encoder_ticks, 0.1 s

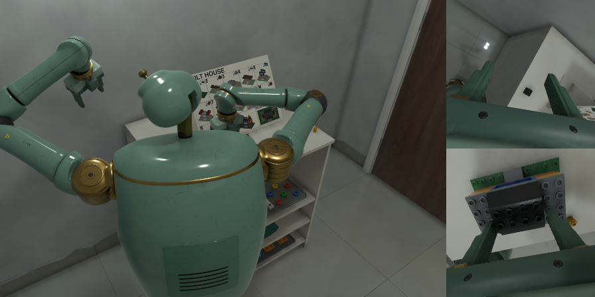R joints 115 48 -90 126 -121 111 22, 456 -178 95, 1 0 -100, 34 -94 1, 73. L joints 137 58 -75 116 147 -132 150, 507 268 319, 43 0 -90, 61 -74 29, 73. Torso joints 144. Base. Camera -614 73 926, 77 -17 -61, -21 -98 2
3360,2593,1024,3482,675,3313,2304,73,3609,2709,1193,3369,3721,546,3756,73,144,0,0,2048

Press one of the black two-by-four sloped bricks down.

3361,2593,1024,3483,676,3314,2303,73,3609,2709,1193,3369,3721,546,3755,73,144,0,0,2048
